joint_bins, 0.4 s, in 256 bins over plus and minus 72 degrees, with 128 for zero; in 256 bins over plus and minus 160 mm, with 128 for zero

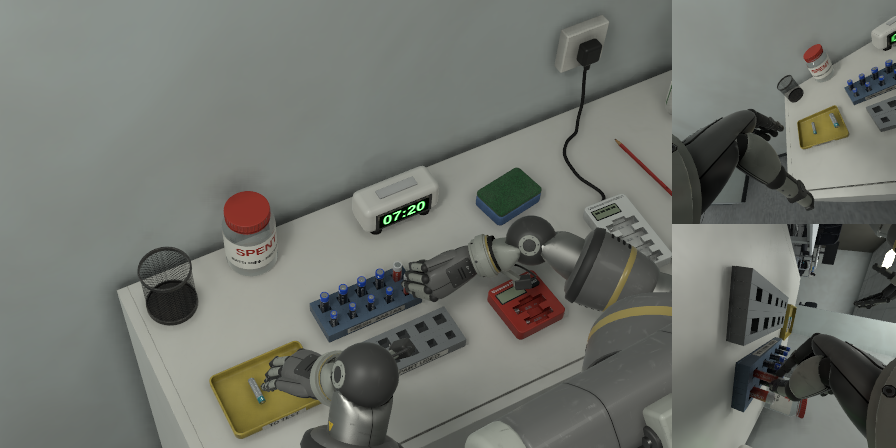R joints -11 38 31 115 86 -44 -109, 509 -419 57, 78 -26 -57, 35 94 5, 0, tips 14 30 105, 14 49 106, 6 37 58, -9 34 52, -18 34 47. L joints 72 1 -50 112 25 -110 43, 555 -101 211, 0 0 -100, -92 39 0, 81, tips 13 10 103, 18 -89 104, 3 -89 105, -11 -90 102, -24 -88 86. Torso joints 197. Camera 293 555 1472, 20 -58 -79, -95 -31 -1

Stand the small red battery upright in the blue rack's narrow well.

128 128 128 128 128 128 128 0 128 128 128 128 128 128 128 128 128 128 128 128 128 128 128 128 128 128 128 128 128 128 255 128 128 128 128 128 128 128 128 128 128 128 128 128 128 128 128
